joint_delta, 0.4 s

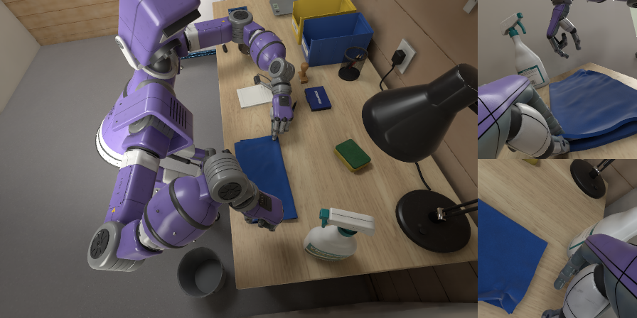R joints -35 75 95 123 -97 97 -159, 339 -458 90, -26 -10 -96, 96 -15 -24, 17, tips 15 24 125, 15 69 125, 6 44 74, -10 41 66. L joints 118 23 -92 96 128 -34 -35, 437 -157 23, -23 -41 -88, -6 91 -41, 0, tips 15 -39 125, 16 -54 126, 6 -45 63, -10 -44 56. Torso joints 329. Camera 329 -630 672, -3 53 -85, 99 -10 -10

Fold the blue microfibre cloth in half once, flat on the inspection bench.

R500500500500500500500499t500500500i500500500m500500500r500500500 L493496508481504486487500t501484494i503516494m500500500r500500500
